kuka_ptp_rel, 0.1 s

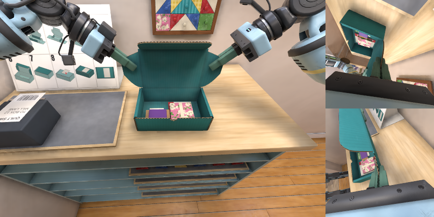R joints 110 40 -42 89 103 -91 -30, 584 -175 1000, 11 69 -71, 98 -18 -3, 2. L joints 138 37 -87 85 -55 64 -35, 594 70 999, 8 -70 -71, 99 14 -2, 2. Torso joints 281. Base. Head -3 46. Camera 232 -4 1182, 70 -4 -72, -5 -100 0

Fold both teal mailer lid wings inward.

R: PTP_REL {A1 -0.45, A2 0.96, A3 -0.01, A4 2.52, A5 -1.56, A6 1.56, A7 3.78}
R: GRIP(0.0)
L: PTP_REL {A1 1.01, A2 0.88, A3 -1.07, A4 2.44, A5 -2.03, A6 -2.27, A7 4.51}
L: GRIP(0.2)
